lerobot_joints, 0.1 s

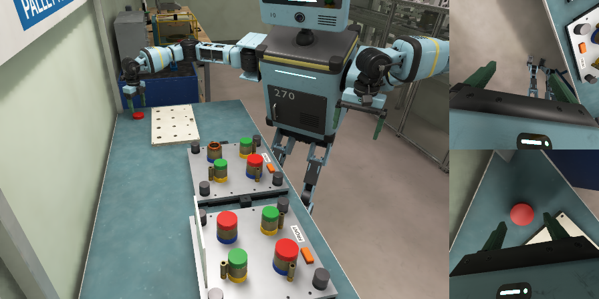R joints 100 90 -84 69 -88 84 -118, 353 -726 936, 0 0 -100, -99 -12 0, 77. L joints -5 123 46 123 121 -85 52, 373 294 1127, 0 0 -100, 0 -100 0, 110. Torso joints 444. Base. Camera 1273 402 1589, -70 -46 -55, -55 84 0
{"right_j1.pos": 99.7, "right_j2.pos": 90.3, "right_j3.pos": -84.4, "right_j4.pos": 68.8, "right_j5.pos": -87.7, "right_j6.pos": 83.5, "right_j7.pos": -118.5, "right_grip.pos": 70, "left_j1.pos": -5.4, "left_j2.pos": 123.0, "left_j3.pos": 45.6, "left_j4.pos": 122.9, "left_j5.pos": 121.2, "left_j6.pos": -84.9, "left_j7.pos": 51.8, "left_grip.pos": 100, "t1.pos": 444.5, "forward.pos": 0.0, "left.pos": 0.0, "turn_left.pos": 0.0}

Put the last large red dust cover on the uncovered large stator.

{"right_j1.pos": 98.4, "right_j2.pos": 89.4, "right_j3.pos": -85.1, "right_j4.pos": 67.7, "right_j5.pos": -87.0, "right_j6.pos": 81.6, "right_j7.pos": -118.8, "right_grip.pos": 70, "left_j1.pos": -5.5, "left_j2.pos": 123.1, "left_j3.pos": 45.6, "left_j4.pos": 122.9, "left_j5.pos": 121.3, "left_j6.pos": -84.8, "left_j7.pos": 51.8, "left_grip.pos": 100, "t1.pos": 444.4, "forward.pos": 0.0, "left.pos": -0.1, "turn_left.pos": 0.0}
